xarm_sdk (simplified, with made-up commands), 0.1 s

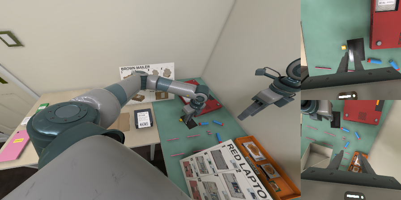R 619 -136 243, 0 0 -100, 87 -50 0, 60. L 553 85 42, 1 0 -100, 90 -43 1, 19. Base. Head 40 49. Camera 116 50 658, 50 43 -75, 64 -76 0
right.set_servo_cartesian([618.6, -135.5, 243.1, 179.7, 0.1, 60.2])
right.set_gripper_position(397)
left.set_servo_cartesian([552.9, 85.0, 41.9, 179.3, -0.3, 64.4])
left.set_gripper_position(126)
base.move(0.0, 0.0, 0.0)
head.move(40.1, 48.6)

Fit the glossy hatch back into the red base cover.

right.set_servo_cartesian([618.7, -135.6, 243.0, 179.7, 0.1, 60.2])
left.set_servo_cartesian([550.5, 84.4, 39.9, 179.8, -0.1, 64.4])
base.move(0.1, 0.0, 0.0)
